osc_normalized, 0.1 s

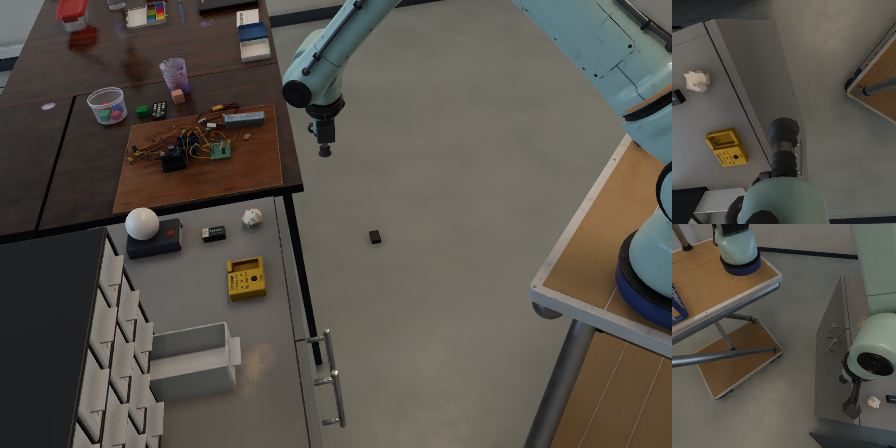R 237 -689 166, 0 -10 -100, -68 73 -7, 40. Camera 981 -50 858, -57 -49 -66, -58 81 -9

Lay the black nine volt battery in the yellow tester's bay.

[0.071, -0.095, -0.029, -0.011, 0.008, 0.063, -1.00]
